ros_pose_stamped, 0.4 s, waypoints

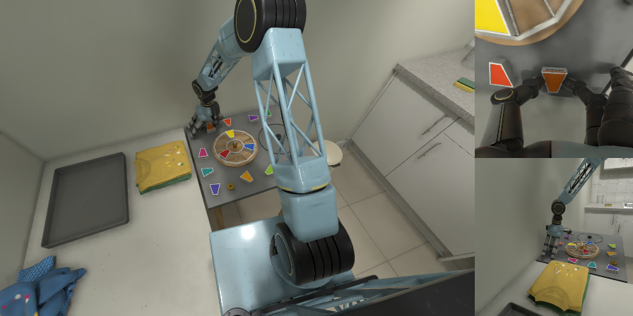R 775 155 31, 14 2 -99, -19 98 0, 32, tips 0 -29 176, 30 108 170, 0 26 178, -30 106 172. Camera 10 187 825, 55 -13 -83, -23 -97 0
pose: {position: {x: 0.7751, y: 0.1549, z: 0.0312}, orientation: {x: -0.095, y: 0.993, z: 0.005, w: 0.070}}
gripper: {position: 0.0316}
thumb: {thumb_x: 0.0000, thumb_y: -0.0288, thumb_z: 0.1756}
index: {index_x: 0.0303, index_y: 0.1081, index_z: 0.1695}
middle: {middle_x: 0.0000, middle_y: 0.0261, middle_z: 0.1778}
ring: {ring_x: -0.0303, ring_y: 0.1056, ring_z: 0.1718}

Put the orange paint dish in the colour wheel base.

pose: {position: {x: 0.7741, y: 0.1544, z: 0.0464}, orientation: {x: -0.090, y: 0.993, z: 0.008, w: 0.071}}
gripper: {position: 0.0167}
thumb: {thumb_x: 0.0000, thumb_y: -0.0214, thumb_z: 0.1737}
index: {index_x: 0.0303, index_y: 0.0989, index_z: 0.1749}
middle: {middle_x: 0.0000, middle_y: 0.0141, middle_z: 0.1748}
ring: {ring_x: -0.0303, ring_y: 0.1084, ring_z: 0.1703}
